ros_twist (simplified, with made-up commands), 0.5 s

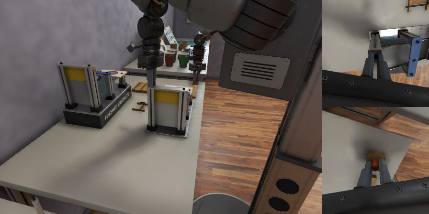R 474 -570 837, 0 -1 -100, -68 -74 0, 17. L 418 78 1028, 0 0 -100, -2 -100 0, 9. Base. Camera 14 666 1301, 46 -75 -47, -85 -53 1

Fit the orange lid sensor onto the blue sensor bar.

right_twist: {linear: {x: 0.000, y: 0.000, z: 0.000}, angular: {x: 0.00, y: 0.00, z: 0.00}}
right_gripper: {position: 0.000}
left_twist: {linear: {x: 0.000, y: 0.001, z: 0.001}, angular: {x: 0.00, y: 0.01, z: -2.09}}
left_gripper: {position: 0.000}
cmd_vel: {linear: {x: 0.000, y: 0.000}, angular: {z: 0.000}}
